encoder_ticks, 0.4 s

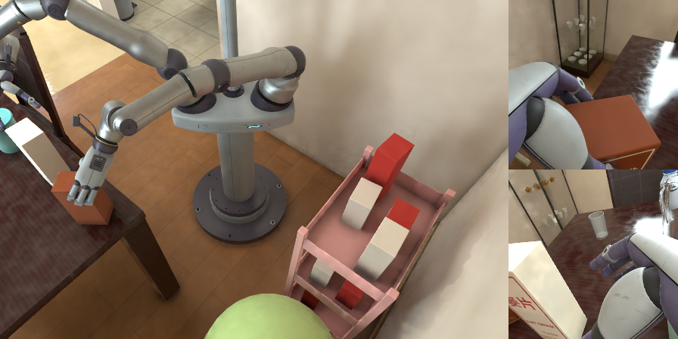R joints 87 25 71 61 78 -49, 226 -688 955, 52 59 -62, 75 -66 0, 105, tips 17 -9 136, 28 112 138, 6 112 138, -17 113 134. L joints -50 79 35 147 -35 -103, 502 -442 926, 0 -59 -81, -100 1 0, 67, tips 16 -3 137, 26 -85 138, 6 -86 138, -15 -87 134. Camera 1072 37 1758, -60 3 -80, 4 100 0
3033,2332,2855,2743,2939,1492,105,17,-9,136,28,112,138,6,112,138,-17,113,134,1478,2942,2443,3720,1648,874,67,16,-3,137,26,-85,138,6,-86,138,-15,-87,134

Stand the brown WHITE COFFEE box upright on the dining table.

3033,2332,2855,2743,2939,1492,106,17,-9,136,29,112,138,5,113,138,-17,113,134,1478,2941,2443,3722,1647,873,100,17,13,135,28,-109,138,5,-109,138,-17,-109,134
